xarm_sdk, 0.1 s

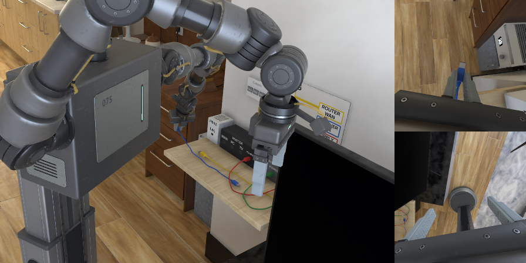R 521 -76 1331, 0 0 -100, 0 -100 0, 110. L -154 821 860, -35 35 -87, 71 71 0, 14. Base. Camera 700 -788 1781, -38 81 -46, 89 45 6
right.set_servo_cartesian([521.4, -76.0, 1331.2, 180.0, 0.0, 0.0])
right.set_gripper_position(850)
left.set_servo_cartesian([-154.3, 820.8, 860.5, 179.8, -29.9, 135.2])
left.set_gripper_position(107)
base.move(0.0, 0.0, 0.0)

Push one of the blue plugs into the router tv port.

right.set_servo_cartesian([521.4, -76.1, 1331.5, 180.0, -0.1, 0.0])
left.set_servo_cartesian([-146.7, 820.7, 865.2, 179.8, -29.9, 127.7])
left.set_gripper_position(0)
